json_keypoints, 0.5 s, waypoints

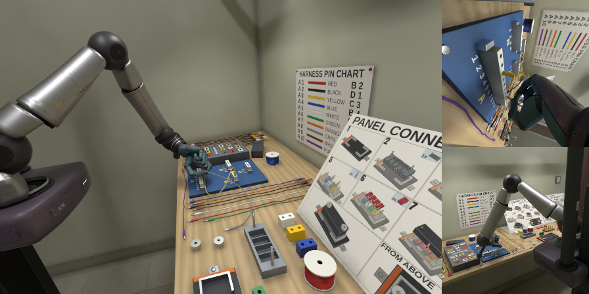R 487 170 58, 0 -83 -56, 100 0 0, 0, tips 20 37 106, 19 54 108, 7 45 62, -11 43 55, -22 42 50. Base. Camera 482 -495 405, 13 93 -35, 98 -18 -12
{"arm": {"points": [487.2, 269.1, 125.0, 477.4, 169.5, 58.1, 497.4, 169.6, 58.1], "thumb": [19.7, 37.5, 106.3], "index": [18.9, 53.5, 107.8], "middle": [6.5, 44.9, 61.9], "ring": [-10.6, 43.1, 55.4], "little": [-22.0, 42.2, 50.3]}, "base": [0.0, 0.0, 0.000]}

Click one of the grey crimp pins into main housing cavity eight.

{"arm": {"points": [483.6, 275.6, 121.2, 473.9, 176.0, 54.2, 493.9, 176.0, 54.2], "thumb": [20.0, 51.3, 97.6], "index": [21.3, 42.0, 99.9], "middle": [6.5, 44.9, 62.9], "ring": [-10.8, 43.2, 55.2], "little": [-22.0, 41.9, 50.5]}, "base": [-0.2, 0.0, 0.001]}
